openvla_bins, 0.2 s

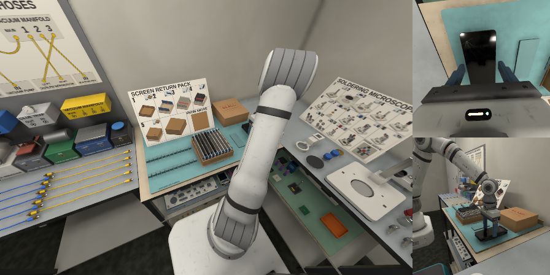R 292 -35 811, 0 69 72, -92 28 -27, 78. Base. Head -23 46. Camera 612, 0 -69 -72

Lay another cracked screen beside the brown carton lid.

128 128 128 128 128 128 166 128 128 128 128 128
